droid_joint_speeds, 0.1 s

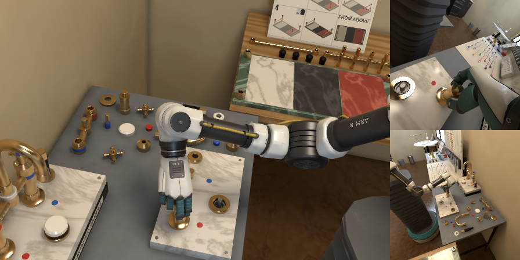R joints 19 28 85 66 -106 -87, 416 -314 96, 0 0 -100, -9 100 0, 32, tips 16 22 124, 24 69 125, 6 69 125, -10 40 66, -21 39 59. Torso joints 453. Base. Camera 504 299 938, -12 -72 -69, -99 9 8

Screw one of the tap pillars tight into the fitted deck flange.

[0.00, 0.00, 0.00, 0.00, 0.00, 0.00, 0.74, 0.000, 0.000, 0.000, 0.000, -0.015, 0.000, 0.000, -0.015, 0.000, 0.000, 0.000, 0.000, 0.000, 0.000, 0.000, 0.000, 0.000, 0.000, 0.00]
